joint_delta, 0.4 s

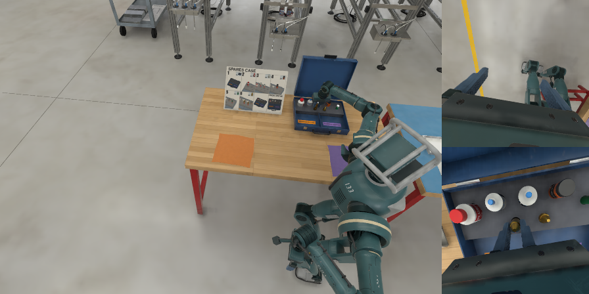R joints 102 107 -102 76 77 -79 47, 244 -749 73, 6 -24 -97, -97 -25 0, 21. L joints 13 102 8 130 113 -99 41, 289 352 216, 0 0 -100, 0 -100 0, 110. Torso joints 327. Base. Camera 469 713 1272, 20 -59 -79, -95 -31 0

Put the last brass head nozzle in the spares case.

R498498493496503508500494 B500500500
